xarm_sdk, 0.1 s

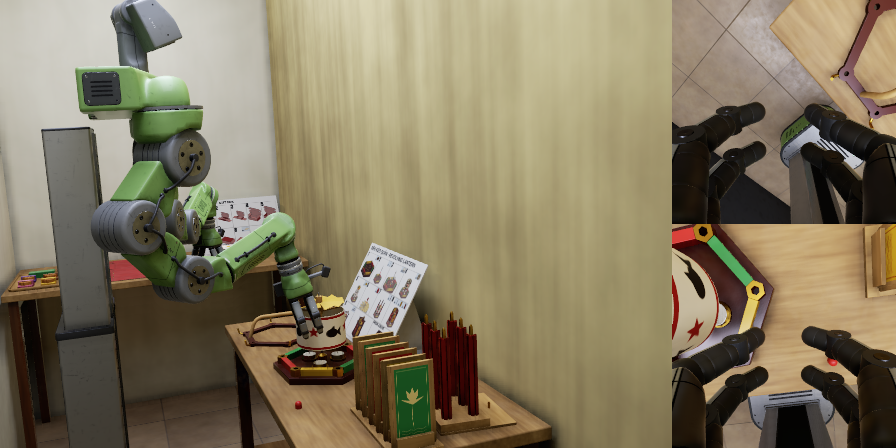R 386 -20 163, 24 -2 -97, -10 -99 0, 28, tips 19 -22 147, 18 22 146, -18 22 146, -18 -22 146. L 223 592 201, -1 0 -100, 71 -71 0, 30, tips 18 23 147, 18 -23 147, -18 -23 147, -18 23 147. Base. Camera -19 -1559 642, 30 94 -14, 95 -31 -6
right.set_servo_cartesian([385.6, -19.9, 162.7, -179.9, -14.2, -5.7])
right.set_gripper_position(190)
right.move_thumb(18.7, -22.1, 146.5)
right.move_index(18.4, 22.1, 146.4)
right.move_middle(-18.4, 22.2, 146.5)
right.move_ring(-18.4, -21.9, 146.4)
left.set_servo_cartesian([222.6, 592.3, 200.7, -180.0, 0.4, 44.9])
left.set_gripper_position(202)
left.move_thumb(18.4, 23.1, 146.9)
left.move_index(18.4, -22.8, 146.6)
left.move_middle(-18.4, -22.8, 146.6)
left.move_ring(-18.4, 22.8, 146.6)
base.move(0.0, 0.0, 0.0)

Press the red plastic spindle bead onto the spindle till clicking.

right.set_servo_cartesian([368.3, -48.0, 116.1, -180.1, -8.5, 8.3])
right.move_thumb(18.8, -21.5, 146.6)
right.move_index(18.4, 21.6, 147.2)
right.move_middle(-18.4, 22.8, 146.5)
right.move_ring(-18.4, -21.8, 146.3)
left.set_servo_cartesian([222.6, 592.0, 200.3, -180.0, 0.4, 44.9])
left.set_gripper_position(203)
left.move_thumb(18.4, 23.0, 147.1)
left.move_index(18.4, -23.2, 146.3)
left.move_middle(-18.4, -23.2, 146.3)
left.move_ring(-18.4, 23.2, 146.3)
base.move(0.0, -0.1, 0.0)
